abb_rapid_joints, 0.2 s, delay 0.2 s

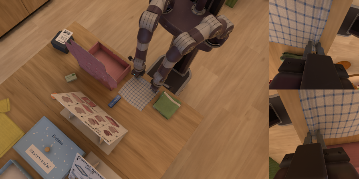R joints -17 66 5 99 -1 10 -73, 433 -78 13, 0 0 -100, 100 0 0, 20. L joints -16 55 27 85 0 14 -73, 436 80 13, 0 0 -100, -100 0 0, 20. Torso joints 809. Base. Camera 968 264 1355, -31 -20 -93, -63 78 4
T_ROB_R: MoveAbsJ [-16.7,65.8,4.7,99.4,-0.6,10.1,-72.6], vmax, fine, tool0;
T_ROB_R: g_MoveTo 20.1;
T_ROB_L: MoveAbsJ [-16.2,54.9,26.8,84.6,-0.2,13.5,-73.5], vmax, fine, tool0;
T_ROB_L: g_MoveTo 19.7;
Set_torso [809.1];
Set_base [0.0,0.0,0.0];

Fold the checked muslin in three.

T_ROB_R: MoveAbsJ [-17.0,65.5,5.2,100.1,-0.6,9.1,-72.2], vmax, fine, tool0;
T_ROB_R: g_MoveTo 10.0;
T_ROB_L: MoveAbsJ [-16.5,54.5,27.4,85.5,-0.1,12.6,-73.2], vmax, fine, tool0;
T_ROB_L: g_MoveTo 10.7;
Set_base [0.0,-0.1,0.0];
